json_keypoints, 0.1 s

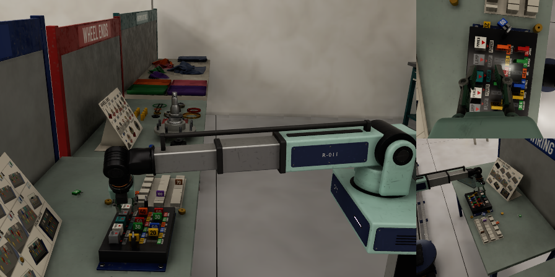R 813 -40 959, 2 -50 -86, -99 -12 4, 38. Base. Camera 556 1092 1578, 0 -95 -32, -100 -1 2
{"arm": {"points": [810.8, 20.9, 1062.8, 842.0, -36.2, 958.0, 784.6, -42.8, 960.4]}, "base": [0.0, 0.0, 0.000]}

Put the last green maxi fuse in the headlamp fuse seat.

{"arm": {"points": [865.4, -59.0, 1074.2, 901.5, -96.3, 961.5, 842.3, -116.8, 966.9]}}
